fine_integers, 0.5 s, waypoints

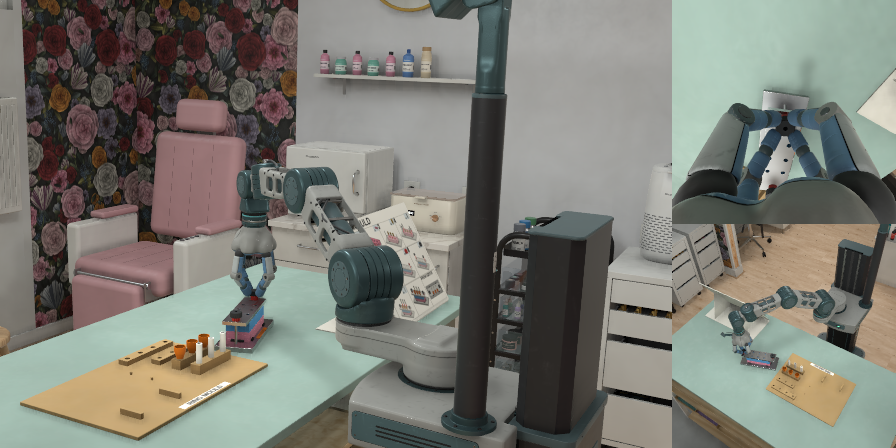R 672 -264 946, 0 0 -100, -97 25 0, 21, tips 0 -18 156, 20 0 157, 0 22 157, -19 0 156. Base. Camera -502 1385 1522, 49 -85 -20, -86 -50 3
67198,-26360,94605,19191,-24866,-2,2064,0,-1809,15647,2012,0,15655,0,2155,15726,-1904,0,15631,0,0,0

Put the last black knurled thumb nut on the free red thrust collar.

67213,-26365,94570,19188,-24875,5,3056,0,-2394,15680,2479,0,15683,0,2620,15756,-2359,0,15669,-1,0,-1
